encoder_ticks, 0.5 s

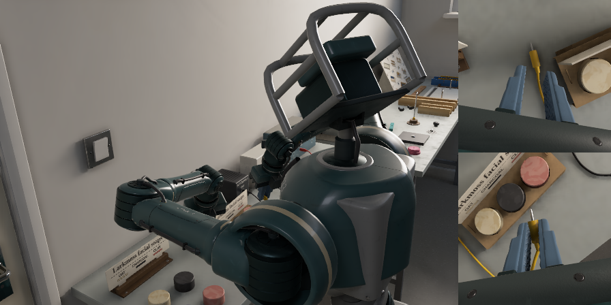R joints 118 66 -123 139 -112 82 -78, 379 -282 987, 37 -20 -91, -47 -88 0, 11. L joints 93 1 -105 86 72 -62 60, 487 -113 927, 35 -21 -91, -52 -86 0, 23. Torso joints 407. Base. Camera -245 727 1604, 55 -75 -37, -81 -58 -4
3393,2803,653,3627,768,2980,1158,11,3104,2065,851,3024,2869,1347,2735,23,407,0,0,2048

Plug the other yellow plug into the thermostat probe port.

3397,2848,651,3630,755,2941,1027,0,3098,2024,851,3004,2842,1295,2878,23,407,0,0,2048
